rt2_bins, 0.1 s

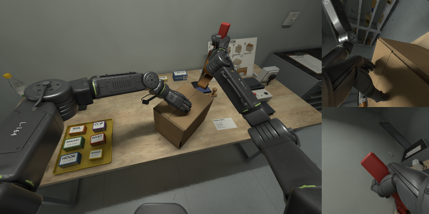R 763 -244 1314, 93 36 4, 35 -93 12, 0, tips 18 44 92, 18 32 71, 4 26 69, -7 21 66, -16 29 81. L 529 -89 1084, 41 -41 -82, 67 74 -4, 69, tips 8 1 104, 15 -82 105, 3 -80 105, -11 -82 103, -23 -82 89. Base. Head 0 49. Camera 132 0 1535, 66 0 -75, 0 -100 0

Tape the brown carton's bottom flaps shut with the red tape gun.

0 127 129 124 128 128 128 255 128 128 128 128 128 128 128 128 128 128 128 128 128 128 128 128 128 128 129 128 128 38 128 128 128 128 128 128 128 128 128 128 128 128 128 128 128 128 128 128 128 128
